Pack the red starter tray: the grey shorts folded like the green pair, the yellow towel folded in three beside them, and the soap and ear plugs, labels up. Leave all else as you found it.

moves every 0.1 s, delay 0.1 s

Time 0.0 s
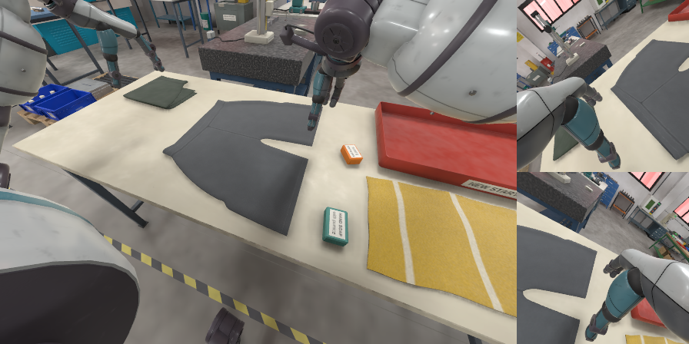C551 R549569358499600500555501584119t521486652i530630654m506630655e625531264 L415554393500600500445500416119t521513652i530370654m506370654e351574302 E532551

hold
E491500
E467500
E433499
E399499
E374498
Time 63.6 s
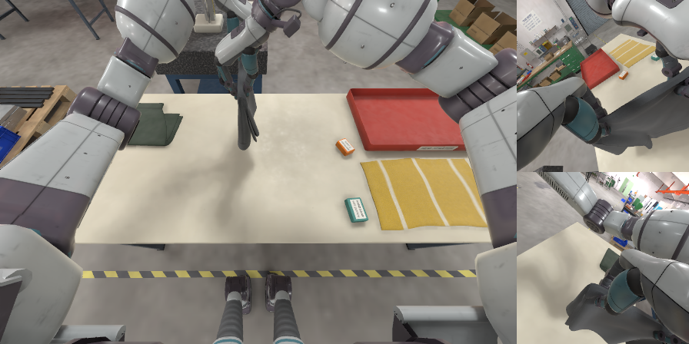C563 R492584358500600499400500503003t522540653i529563655m511563656e617557317 L496583403500600500400500503002t523461653i530439654m509438655e413578327 E500562

hold
hold
hold
hold
hold
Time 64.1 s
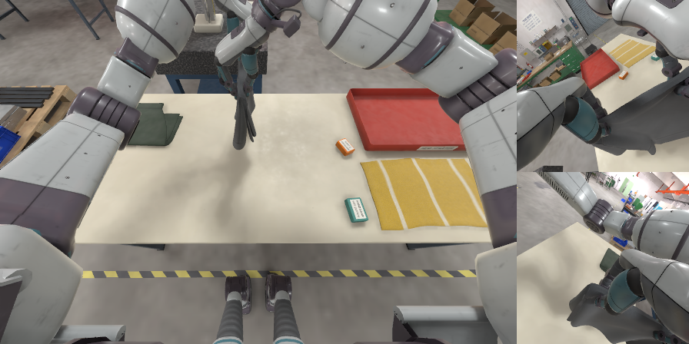C563 R492584358500600499400500503003t522540653i529563655m511563656e617557317 L496583403500600500400500503002t523461653i530439654m509438655e413578327 E500562

hold
hold
hold
hold
hold
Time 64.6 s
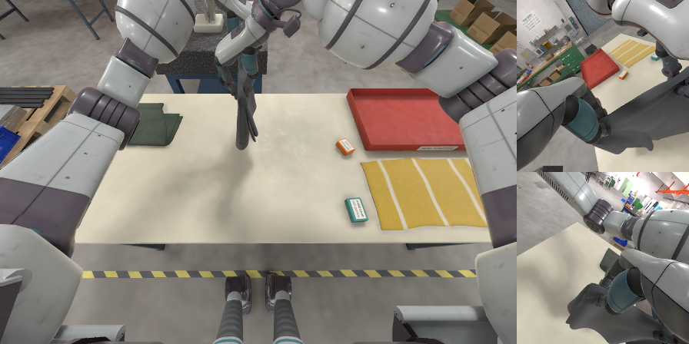C563 R492584358500600499400500503003t522540653i529563655m511563656e617557317 L496583403500600500400500503002t523461653i530439654m509438655e414578327 E500562

hold
hold
hold
hold
hold
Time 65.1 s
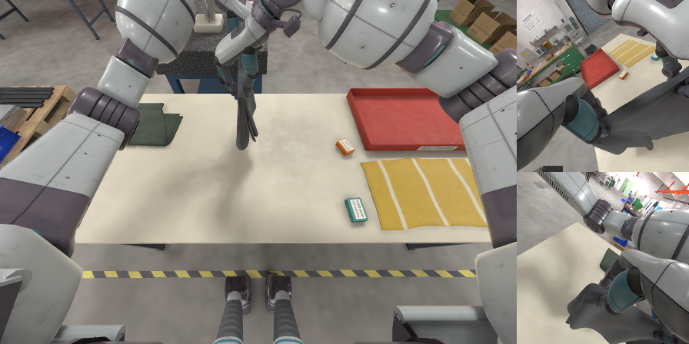C563 R492584358500600499400500503003t522540653i529563655m511563656e617557317 L496583403500600500400500503002t523461653i530439654m509438655e414578327 E500562

hold
hold
hold
hold
hold
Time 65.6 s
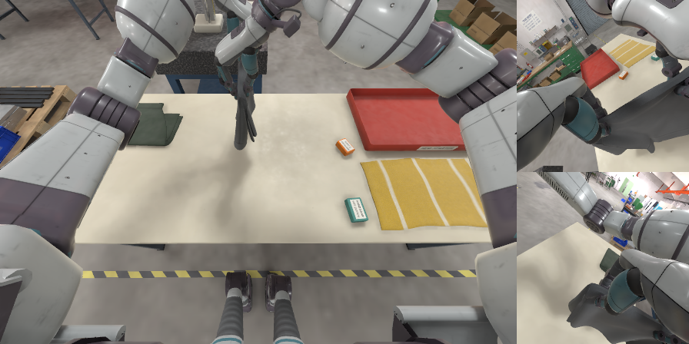C563 R492584358500600499400500503003t522540653i529563655m511563656e617557317 L496583403500600500400500503002t523461653i530439654m509438655e413578327 E500562

B500498500
B500496500
B501493500
B502490499
B502488499
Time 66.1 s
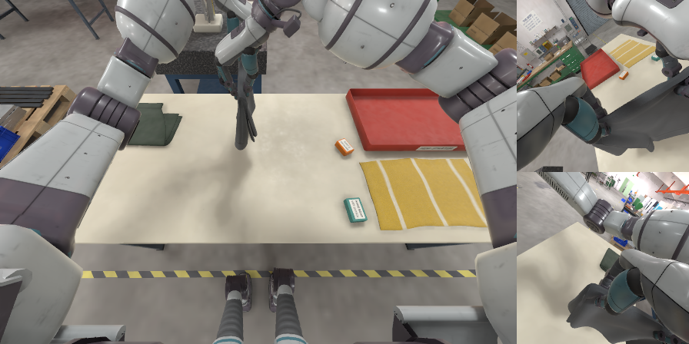C563 R492584358500600499400500503003t522540653i529563655m511563656e618557317 L496583403500600500400500503002t523461653i530439654m509438655e414578327 E500562

B502486500
B502483500
B502480499
B502478499
B503476499
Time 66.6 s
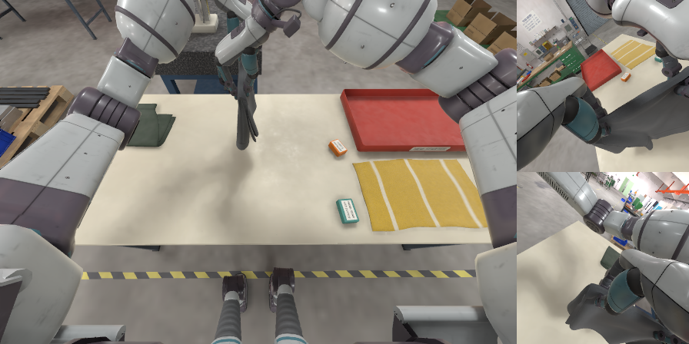C563 R492584358500600499400500503003t522540653i529563655m511563656e618557317 L497583403500600500400500503002t523461653i530439654m509438655e414578327 E500562

B504474499
B504472499
B504470499
B504468499
B504467499
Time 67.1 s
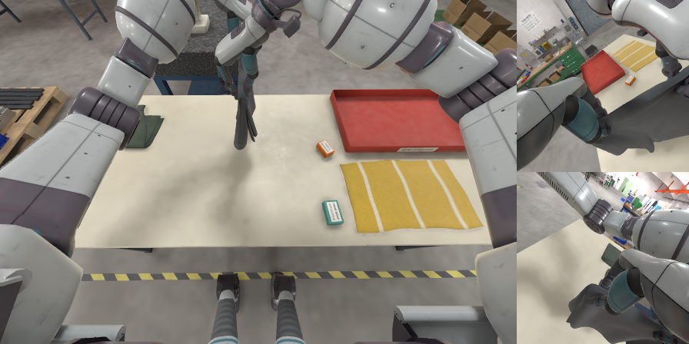C563 R492584358500600499400500503003t522540653i529563655m511563656e618557317 L496583402500600500400500503002t523461653i530439654m509438655e414578327 E500562

B504465499
B504464499
B505462498
B505461498
B505460498
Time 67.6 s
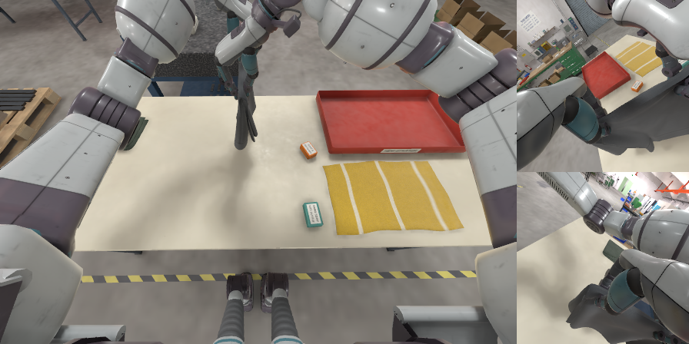C563 R492584358500600499400500503003t522540653i529563655m511563656e618557317 L496583403500600500400500503002t523461653i530439654m509438655e414578327 E500562

B505460499
B505459499
B505458499
B505458498
B506458498
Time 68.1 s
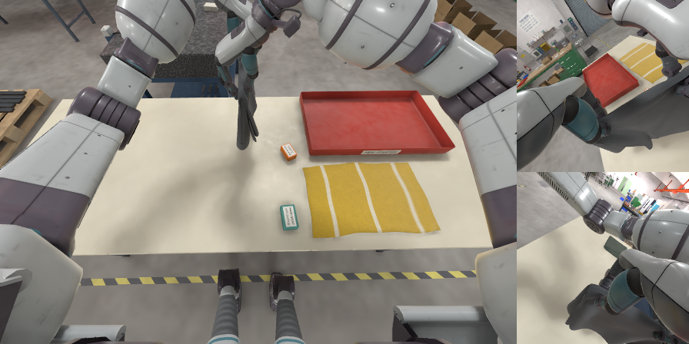C563 R492584358500600499400500503003t522540653i529563655m511563656e618557317 L496583403500600500400500503002t523461653i530439654m509438655e414578327 E500562

B506458498
B506457499
B505458499
B505458499
B505459498
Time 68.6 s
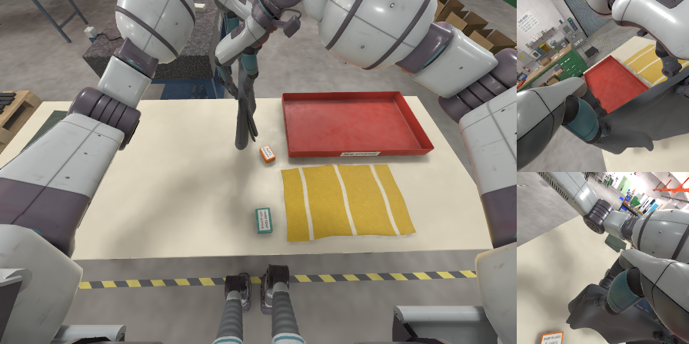C563 R492584358500600499400500503003t522540653i529563655m511563656e617557317 L496583402500600500400500503002t523461653i530439654m509438655e413578327 E500562

B505460498
B505461498
B505462499
B505463499
B504464499
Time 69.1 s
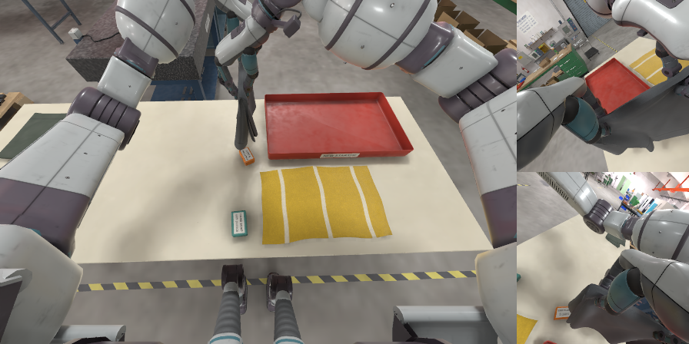C563 R492584358500600499400500503003t522540653i529563655m511563656e617557317 L496583402500600500400500503002t523461653i530439654m509438655e413578327 E500562

B504466499
B504468499
B504469499
B504471499
B503473499
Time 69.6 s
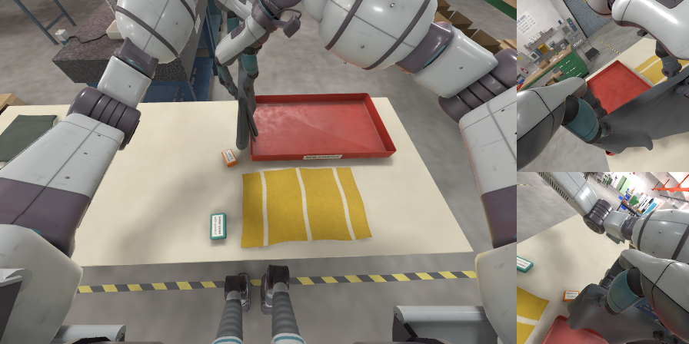C563 R492584358500600499400500503003t522540653i529563655m511563656e617557317 L496583403500600500400500503002t523461653i530439654m509438655e413578327 E500562

B503475499
B503477499
B503480499
B502482499
B502485499
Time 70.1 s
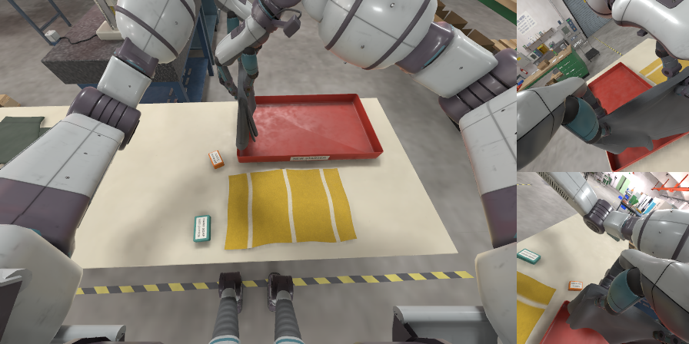C563 R492584358499600499400500503003t522540653i529563655m511563656e617557317 L496583403500600500400500503002t523461653i530439654m509438655e413578327 E500562

B502487500
B501490500
B501492500
B501494499
hold
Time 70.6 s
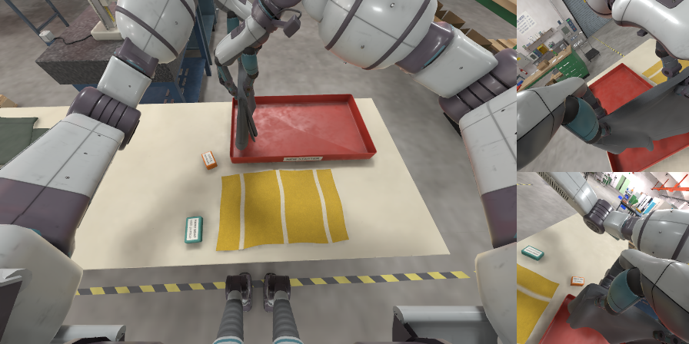C563 R492584358500600499400500503003t522540653i529563655m511563656e617557317 L496583402500600500400500503002t523461653i530439654m509438655e413578327 E500562

hold
hold
hold
hold
hold
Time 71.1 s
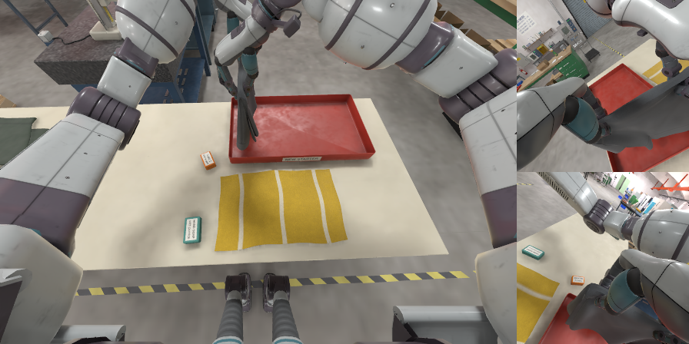C563 R492584358500600499400500503003t522540653i529563655m511563656e618557317 L496583403500600500400500503002t523461653i530439654m509438655e414578327 E500562

hold
hold
hold
hold
hold
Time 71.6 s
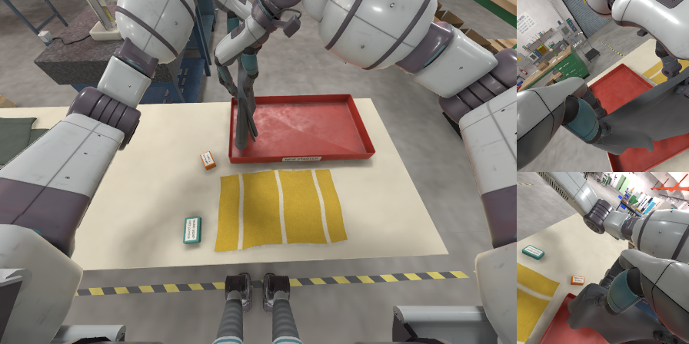C563 R492584358500600499400500503003t522540653i529563655m511563656e617557317 L496583402500600500400500503002t523461653i530439654m509438655e413578327 E500562

hold
hold
hold
hold
hold
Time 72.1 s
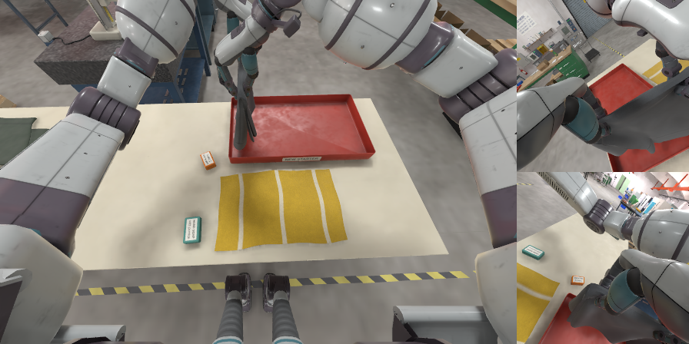C563 R492584358500600499400500503003t522540653i529563655m511563656e617557317 L496583403500600500400500503002t523461653i530439654m509438655e413578327 E500562

hold
hold
hold
hold
hold
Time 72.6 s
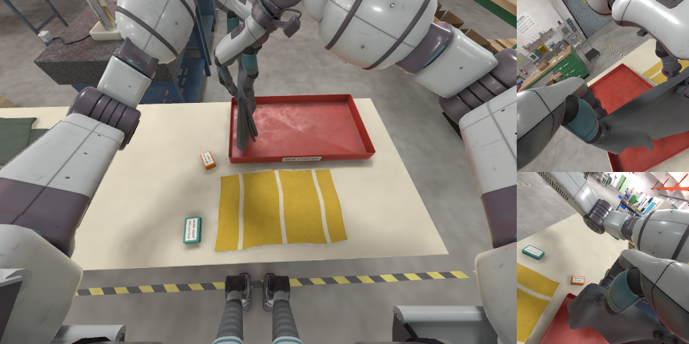C563 R492584358500600499400500503003t522540653i529563655m511563656e617557317 L496583403500600500400500503002t523461653i530439654m509438655e413578327 E500562

hold
hold
hold
hold
hold
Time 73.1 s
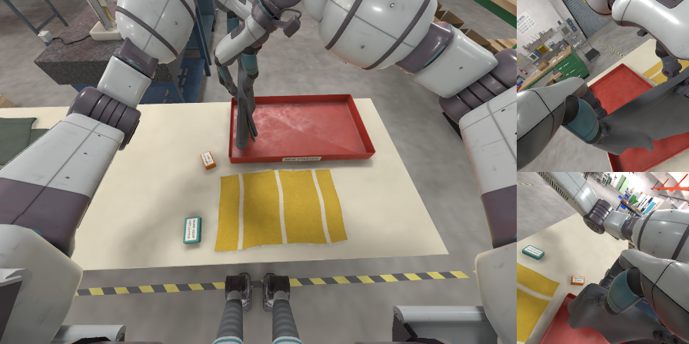C563 R492584358500600499400500503003t522540653i529563655m511563656e617557317 L496583403500600500400500503002t523461653i530439654m509438655e413578327 E500562

hold
hold
hold
hold
hold
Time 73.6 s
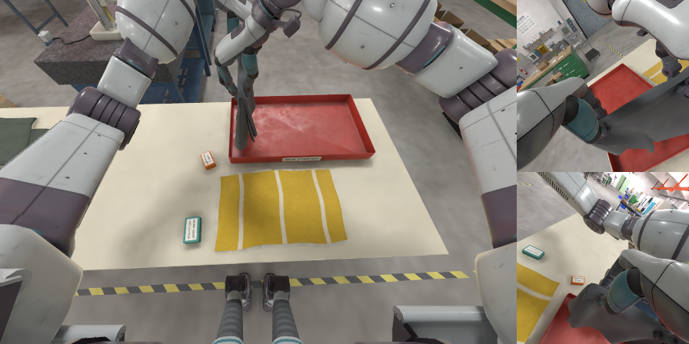C563 R492584358500600499400500503003t522540653i529563655m511563656e617557317 L496583403500600500400500503002t523461653i530439654m509438655e413578327 E500562

hold
hold
hold
R500505501500500501500 L499505501500500501500
R501510502500500503500 L499510502500500503500
R501514503500499504500 L499515503500500504500
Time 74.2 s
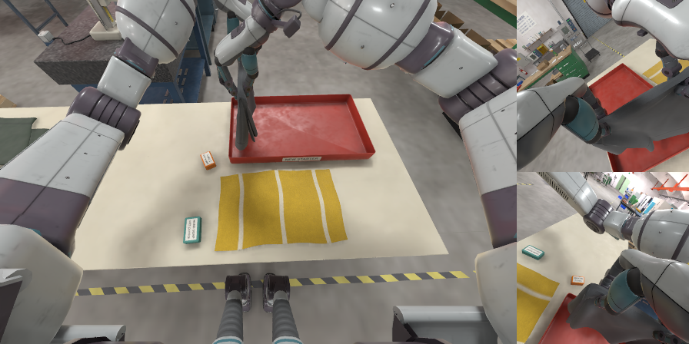C563 R492585358499600499400499503003t522540653i529563655m511563656e618557317 L496584403500600500400500503002t523461653i530439654m509438655e414578327 E500562

R502514503500499504500 L500515503500499504500
R501516503500500504500 L500517503500499504500
R502516502500500504500 L499517502500500504500
R502516502500499504500 L500517502501500504500
R504516501500499504500 L501517502501499505500
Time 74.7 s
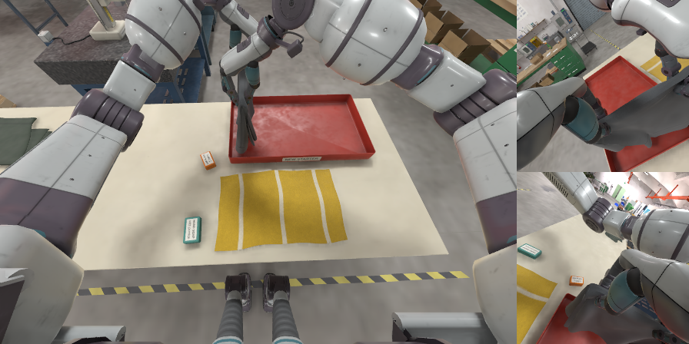C563 R492593359492600499400492503003t522540653i529563655m511563656e620565314 L496592404493600499400493502002t523461653i530439654m509438655e415580327 E500562

R508516500500499505500 L507517501500499505500
R514514500500500505500 L512516501500499505500
R520514501500500505500e519509483 L519515500500500505500
R523513501500499505500 L523514500501500505500
R523513500500499505500 L523513500501500505500
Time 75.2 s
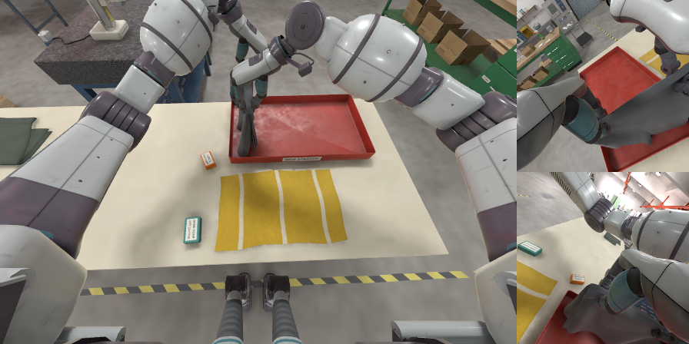C563 R497601360484599499401484502003t522540653i529563655m511563656e626571307 L500601405484599499401484501002t523461654i530439654m509438655e419581327 E500562

R521513500500499505500 L522513501500499505500
R519512501500499504500 L520512501500499505500
R519511501500499504500 L519511501500499504500
R518510500500500504500 L518511500501500504500
R517509501500500504500 L517510500501500504500
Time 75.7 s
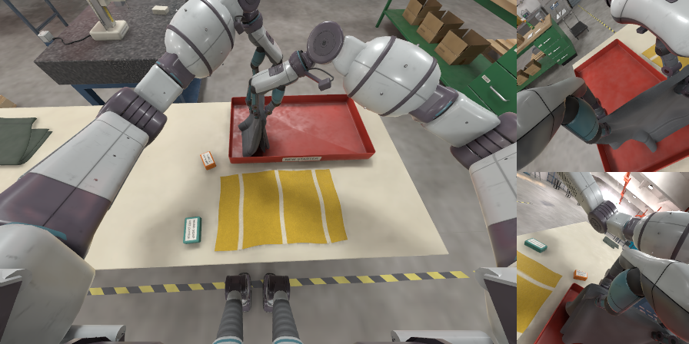C563 R507607360476597500403476500003t522540653i529563655m511564656e634577297 L510608405476597499403476500002t523461654i530439654m509438655e428581330 E500562

R515508500500499504500 L517508500501500504500
R514507500500499504500 L514507501500499503500
R513506501 L513506500500500503500
R510505501500500501500e507499493 L510505500
R505503500 L506502500
